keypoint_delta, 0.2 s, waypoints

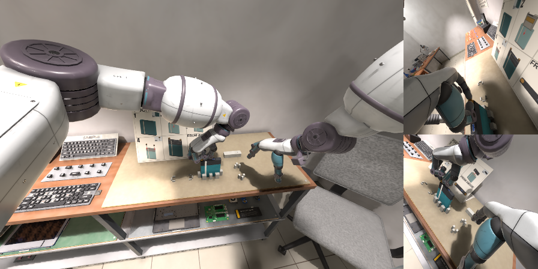R 258 446 368, 0 100 0, -48 0 88, 119, tips 21 -14 152, 30 130 154, 6 130 154. L 0 455 404, 0 100 0, 94 0 35, 0, tips 24 -44 132, 28 -71 135, 9 -55 79. Camera 587, 0 61 80, 100 0 0

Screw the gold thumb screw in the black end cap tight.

R499500501502500500501500499t500500500i500500500m500500500 L500500501498501501500501497t500500500i500500499m500500500
